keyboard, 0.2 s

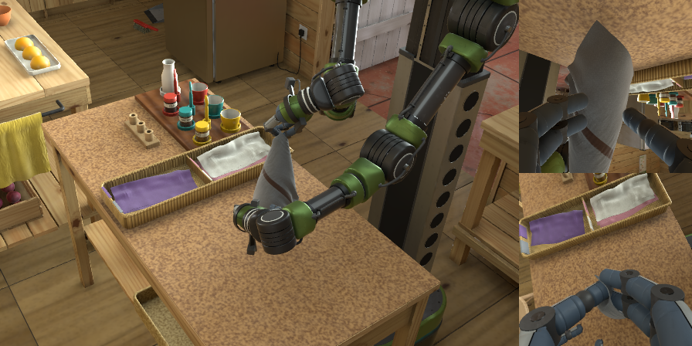R 73 847 1251, -32 84 44, 91 14 39, 0, tips 0 -4 142, 12 3 144, -12 4 145. L 40 1001 1135, 19 53 83, -97 0 22, 33, tips 0 25 145, 12 -25 147, -12 -25 146. Base. Camera 1183, 2 61 79, 100 -3 0

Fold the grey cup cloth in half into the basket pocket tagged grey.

-
